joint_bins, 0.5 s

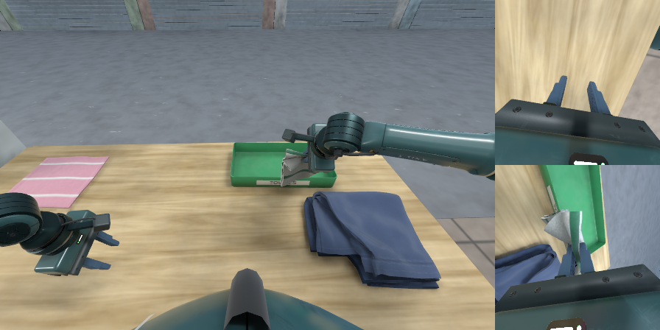R joints 87 46 -94 112 -131 71 -16, 550 -174 1019, 62 1 -78, 78 -1 62, 10. L joints 78 92 -101 134 73 -60 -46, 314 324 922, 17 -15 -97, -98 -1 -18, 40. Torso joints 446. Base. Head 0 42. Camera 113 0 1381, 74 0 -67, 0 -100 0

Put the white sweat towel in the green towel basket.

128 116 126 79 131 99 102 13 128 128 128 128 127 129 128 93 129 128 128 128 128 128
